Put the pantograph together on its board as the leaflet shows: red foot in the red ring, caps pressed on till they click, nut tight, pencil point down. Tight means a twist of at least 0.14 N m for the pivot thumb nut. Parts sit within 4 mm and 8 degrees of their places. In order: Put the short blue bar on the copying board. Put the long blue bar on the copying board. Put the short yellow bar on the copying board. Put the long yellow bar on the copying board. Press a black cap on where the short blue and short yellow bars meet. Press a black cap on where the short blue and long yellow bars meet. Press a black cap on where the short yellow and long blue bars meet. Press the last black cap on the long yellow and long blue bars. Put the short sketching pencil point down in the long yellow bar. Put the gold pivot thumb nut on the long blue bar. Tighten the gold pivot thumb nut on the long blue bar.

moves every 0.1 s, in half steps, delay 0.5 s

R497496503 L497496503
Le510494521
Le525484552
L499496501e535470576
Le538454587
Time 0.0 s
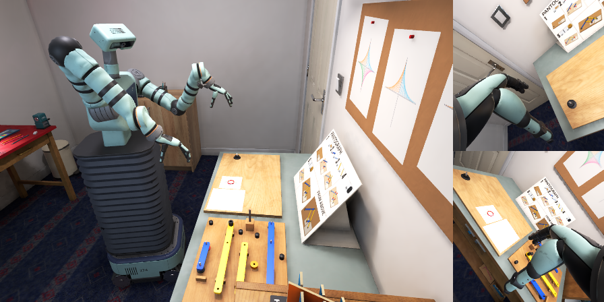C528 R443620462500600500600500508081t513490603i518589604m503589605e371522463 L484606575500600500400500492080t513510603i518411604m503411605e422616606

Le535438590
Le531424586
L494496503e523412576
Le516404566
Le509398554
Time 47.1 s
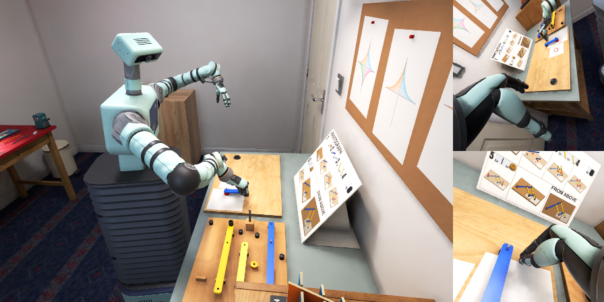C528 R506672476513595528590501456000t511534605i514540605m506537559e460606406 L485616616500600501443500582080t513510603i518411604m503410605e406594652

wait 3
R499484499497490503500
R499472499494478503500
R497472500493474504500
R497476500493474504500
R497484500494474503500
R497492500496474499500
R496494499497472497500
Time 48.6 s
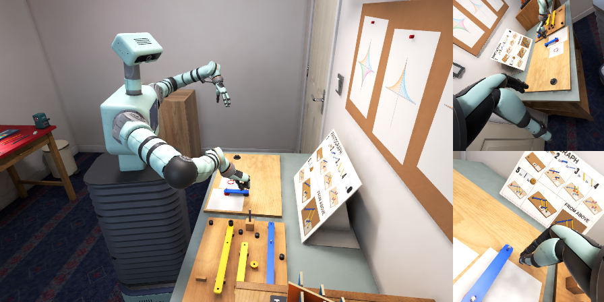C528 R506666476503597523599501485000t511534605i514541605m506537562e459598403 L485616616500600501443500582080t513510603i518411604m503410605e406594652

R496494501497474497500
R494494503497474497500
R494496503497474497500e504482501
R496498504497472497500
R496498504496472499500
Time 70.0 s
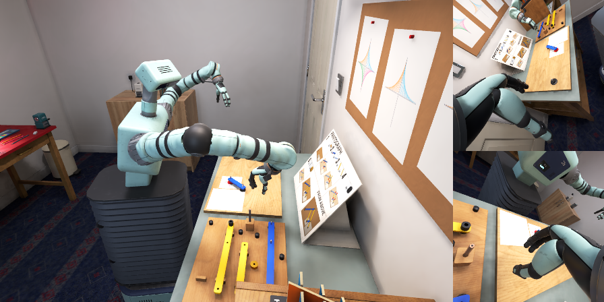C528 R519649451499600500436500577037t512514605i518564605m503564605e472579416 L485616616500600501443500582080t513510603i518411604m503410605e410604652

hold
hold
hold
R510500479500488500500t500501500i500499500m500499500
R521500459501476499500e526524514
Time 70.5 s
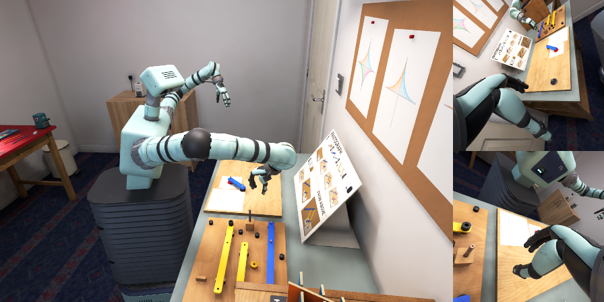C528 R519649451499600500436500577037t512514605i518564605m503564605e472582414 L485616616500600501443500582080t513510603i518411604m503410605e412607652

R525506452501474499500
R522510452499474499500
R517510452499472499500e527528518
R514508452499472499500
R511508449499474499500
R508506449499474499500
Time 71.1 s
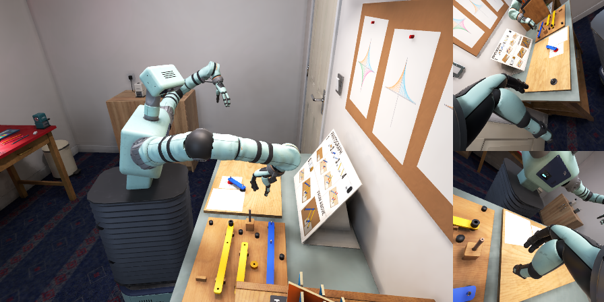C528 R522650445499600501428499569035t513515605i518563605m503563605e475585416 L485616616500600501443500582080t513510603i518411604m503410605e412607652

R502508449500474500500e514524511
R498510445500476500500
R495520436501478499500
R492528434503480497500
R487534436501482499500
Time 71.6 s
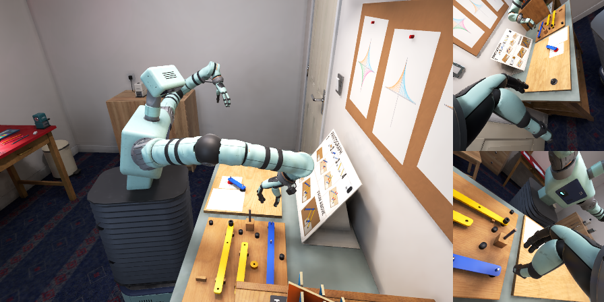C528 R527652433500600501414500551035t513515605i518563605m503563605e479590420 L485616616500600501443500582080t513510603i518411604m503410605e412607652

R484536442501482499500e501534490
R488534458503482497500
R491532472501484499500
R496530484500490500500
R499526493
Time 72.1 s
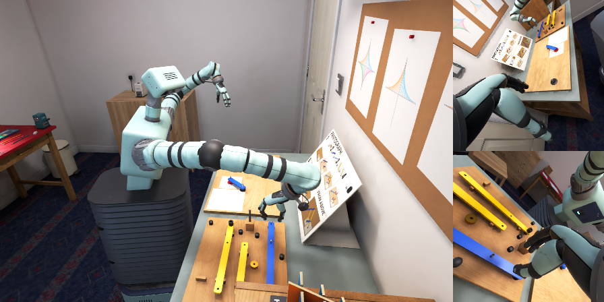C528 R527657417501600503405500531035t513515605i518563605m503563605e481595420 L485616616500600501443500582080t513510603i518411604m503410605e412608652

R496526496
R494524497
R496514499
hold
hold
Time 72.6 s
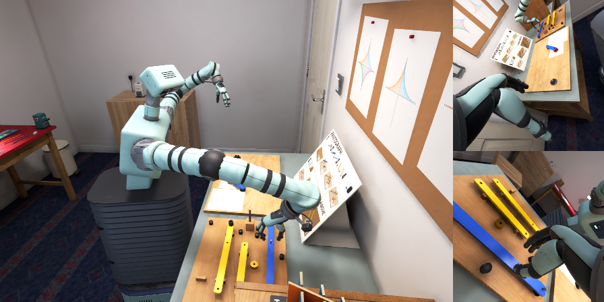C528 R525667406501600505401500517035t513515605i518563605m503563605e481602418 L485616616500600501443500582080t513510603i518411604m503410605e412607652

hold
hold
hold
R494498503
hold
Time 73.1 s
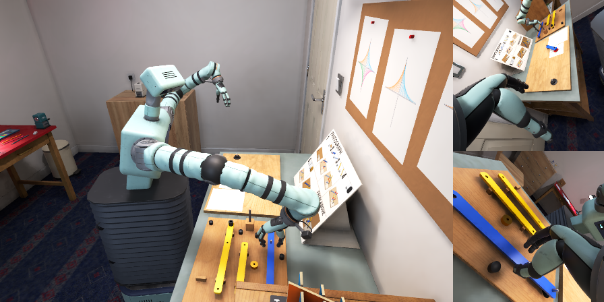C528 R525673405501600505401500517035t513515605i518563605m503563605e482605418 L485616616500600501443500582080t513510603i518411604m503410605e412607652

R496496501
hold
hold
R496504496
R496508493
R497510494501500499500
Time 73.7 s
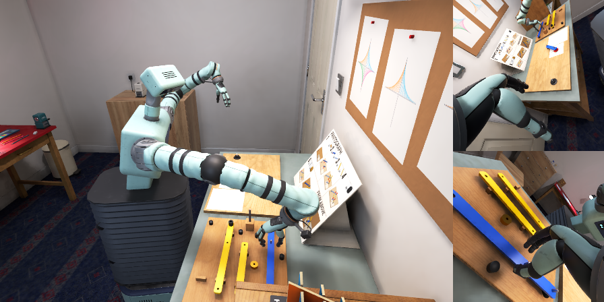C528 R525673406501600505401500517035t513515605i518563605m503563605e482605418 L485616616500600501443500582080t513510603i518411604m503410605e412607652

R497510494
R497508497
R497506500
R497506500
R497506500500500500500
hold
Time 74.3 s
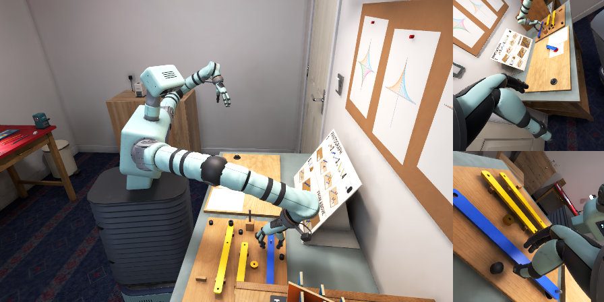C528 R525675405501600505401500517035t513515605i518563605m503563605e482607418 L485616616500600501443500582080t513510603i518411604m503410605e412607652

hold
hold
Rt500505500i500496500m500496500
hold
Rt500505500i500496500m500495500
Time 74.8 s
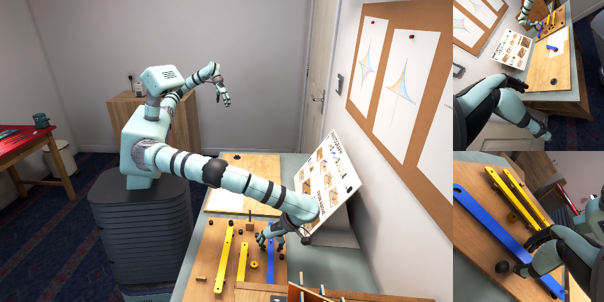C528 R525677404501600506401500517035t513515605i518563605m503563605e483609418 L485616616500600501443500582080t513510603i518411604m503410605e412607652

Rt500505500i500496500m500496500
Rt500505500i500496500m500496500
Rt500505500i500496500m500495500
Rt500505500i500496500m500495500
Rt500502499i499500500m500500499
Rt500506498i500498499m500499499
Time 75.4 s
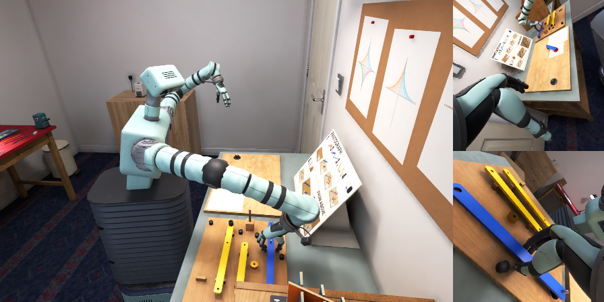C528 R525677404501600506401500517026t513520605i518559605m503558605e483609418 L485616616500600501443500582080t513510603i518411604m503410605e412607652

Rt501510497i500495499m500498499
Rt501510497m500497499
Ri500494499m500496499
hold
hold
R496490501
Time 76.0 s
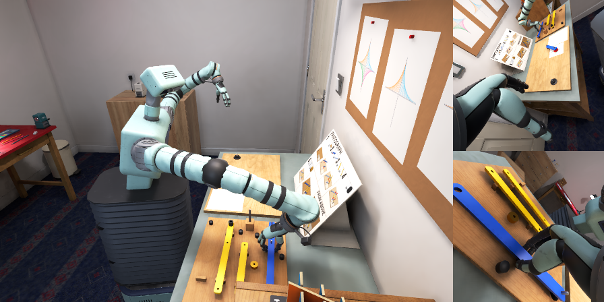C528 R525677404501600506401500517019t513524605i517556605m503556605e483609418 L485616616500600501443500582080t513510603i518411604m503410605e412607652

R494482500
R494480500
R496482501
R497482500
R496482499
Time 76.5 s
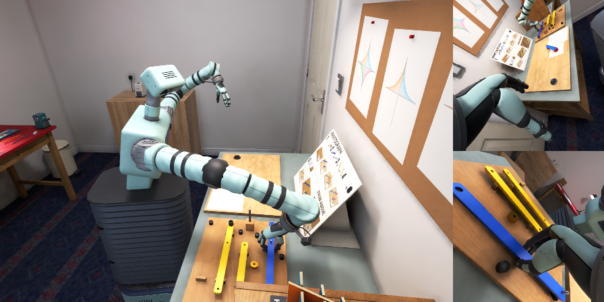C528 R525677404501600506401500517018t513525604i518555606m503556605e483609418 L485616616500600501443500582080t513510603i518411604m503410605e412607652

hold
R496494501
hold
hold
R497482500
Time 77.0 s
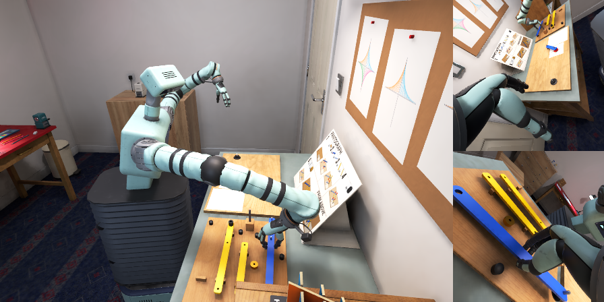C528 R525673404501600505401500517018t513525604i518555606m503556605e482606417 L485616616500600501443500582080t513510603i518411604m503410605e412607652

R497464500500502500500
R496454501499506501500
R497448503497508503500
R503436511496510504500
R506430523494514506500
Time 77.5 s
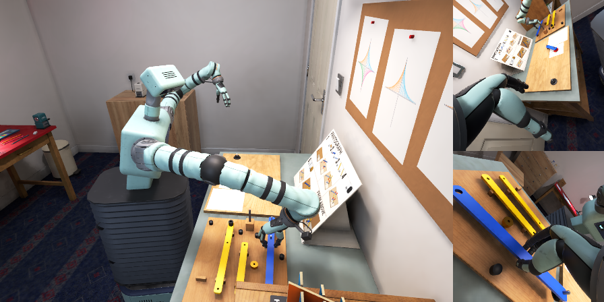C528 R525672404501600506401500517018t513525604i518555606m503556605e482605417 L485616616500600501443499582080t513510603i518411604m503410605e412607652

R505436532493516504500
R502450541493516504500
R495468542494518506500e500490506
R492484543499522504500
R489494545501524501500
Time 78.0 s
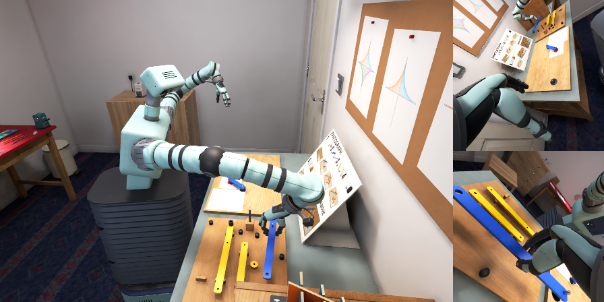C528 R526657405499600503403498524018t513525604i518555606m503556605e482599419 L485616616500600501443499582080t513510603i518411604m503410605e412607652

R486496551500524500500
R486492557500526500500
R486490560503528500500t500508498i499494498
R485492564503526500500
R482494569501526499500
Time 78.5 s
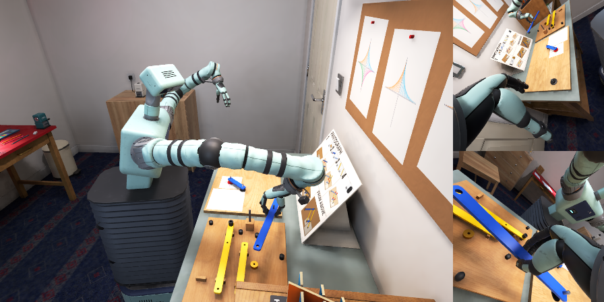C528 R526648417495600499409496541018t513525604i518555606m503556605e481593421 L485616616500600501443499582080t513510603i518411604m503410605e412607652

R479496572501526499500
R478494577503526500500
R478494582503528500500
R480496581503526500500
R486496551503516500500
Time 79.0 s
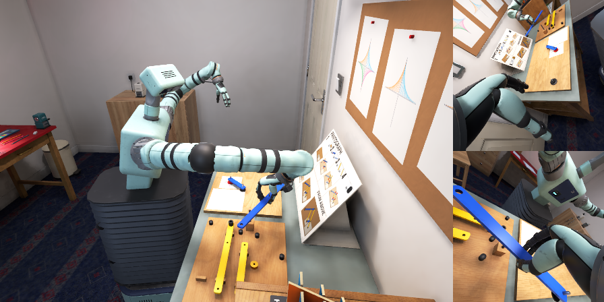C528 R523647433495600499422497562018t513525604i517555605m503555605e476593413 L485616616500600501443500582080t513510603i518411604m503410605e412607652

hold
hold
hold
R497498500
R497498500e506496506
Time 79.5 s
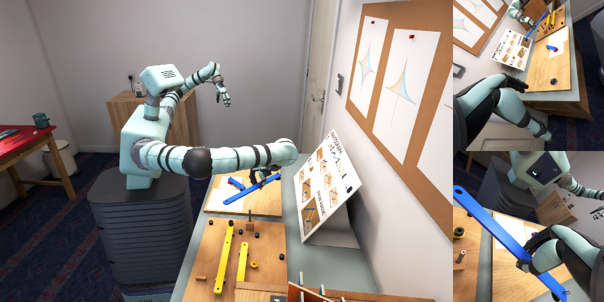C528 R518646454495600500438497579018t513525604i517555605m503555605e472594409 L485616616500600501443500582080t513510603i518411604m503410605e412607652

R499500499 L497500500
Re506492508
R497500500e506488511 Le497488500
Re506484511 Le492480500
R496500499500500500500e506482514 Le489476500
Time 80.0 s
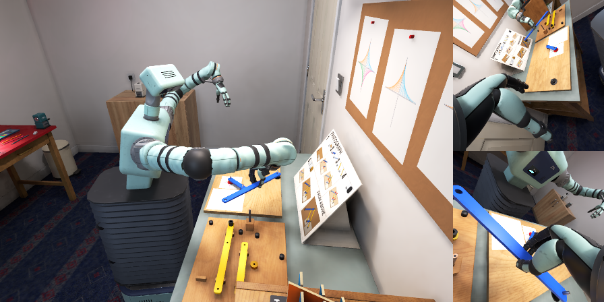C528 R518646455495600501439496579018t513525604i517555605m503555605e471594408 L485616616500600501443500582080t513510603i518411604m503410605e412607652

Re507482515 Le492474500
Re506478517 L497500500e492474500
Re507480518 Le492478500
Re504480518 L497498500e494478500
R499498499e504480518 Le496482499
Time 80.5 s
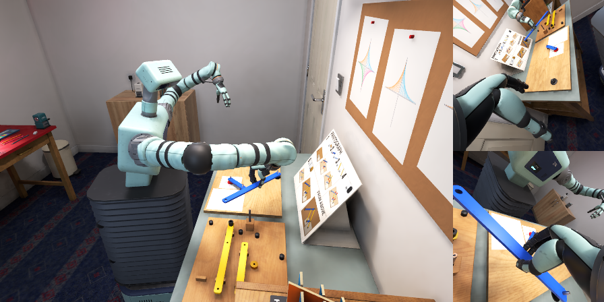C528 R518647455495600501439496579018t513525604i517555605m503555605e472590410 L485616616500600501443500582080t513510603i518411604m503410605e411604652

R499496499e504482518 Le496484499
Re504486516 Le499488499
Re503488514 L496496499e500492497
R497496500e502490513 Le500494497
R497494500 L499494499
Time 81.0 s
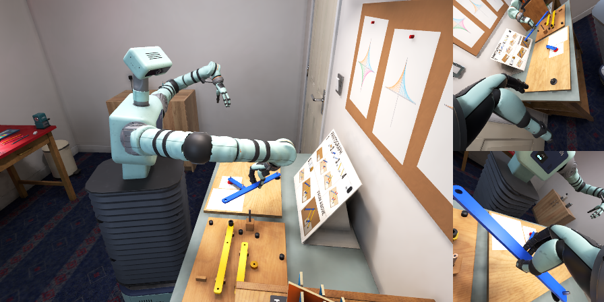C528 R518647455495600501439496579018t513525604i517555605m503555605e472584413 L485616616500600501443500582080t513510603i518411604m503410605e408598652

Re503496508 L496496499e501496499
hold
hold
hold
hold
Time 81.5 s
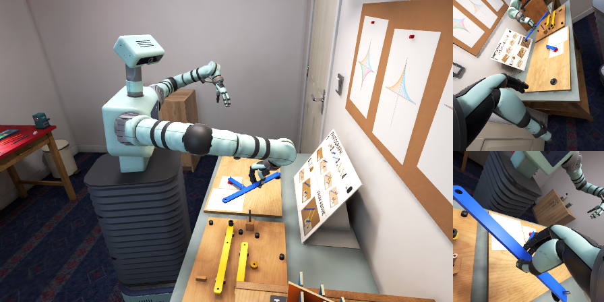C528 R518646455495600501439496579018t513525604i517555605m503555605e472579417 L485616616500600501443500582080t513510603i518411604m503410605e406594652

hold
hold
Re507484513
Re510472521
Re512470525
Re512470528
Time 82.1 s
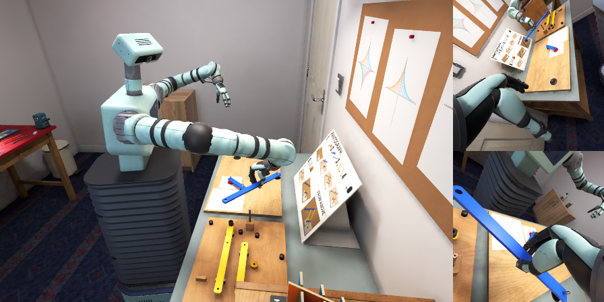C528 R518647455495600501439496579018t513525604i517555605m503555605e472579417 L485616616500600501443500582080t513510603i518411604m503410605e406594652

Re510474530
hold
hold
hold
hold
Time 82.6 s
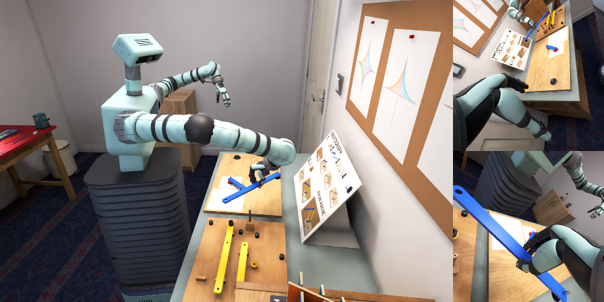C528 R518647455495600501439496579018t513525604i517555605m503555605e474574421 L485616616500600501443499582080t513510603i518411604m503410605e406594652

L499496499
R496496501
R487498513500510500500
R476500527500522500500
R472500534500528500500e481494470
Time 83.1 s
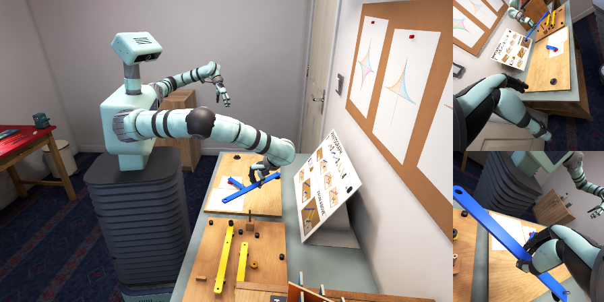C528 R518647455495600501439496579018t513525604i517555605m503555605e475570424 L485616616500600501443500582080t513510603i518411604m503410605e406593652

R473500536500530500500
R478502537501528499500
R479502538503528500500
R481502540501528501500
R483502537500528500500
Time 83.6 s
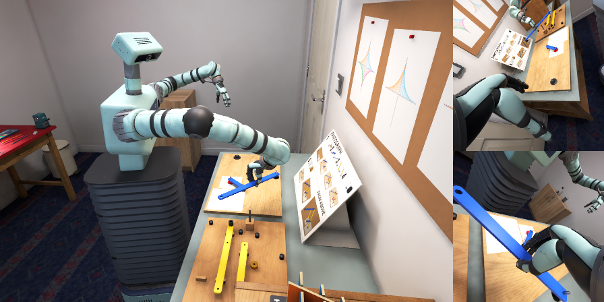C528 R514647460495600501451497587018t513525604i517555605m503555605e472568420 L485616616500600501443500582080t513510603i518411604m503410605e406593652

R485502536501528499500
R485502538501528499500
R488502538500528500500
R489502537501528501500t499508498m501496498
R490506538503528500500
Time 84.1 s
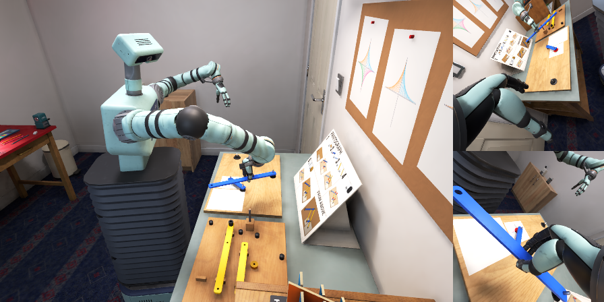C528 R510649470496600502473497596018t513525604i517555605m503555605e469566416 L485616616500600501443500582080t513510603i518411604m503410605e406594652

R492510537501528499500
R493508538500528500500
R493506538500528500500
R495506537501528499500
R496504535501528499500
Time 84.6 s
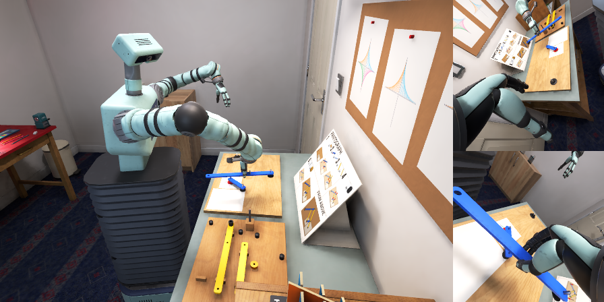C528 R507650481496600504500496600018t512525604i517555605m504555605e468564417 L485616616500600501443500582080t513510603i518411604m503410605e406594652

R500504534499528499500t501509498
R505508535500528500500
R507508538500526500500
R507508538500526500500
R509508537500528497500
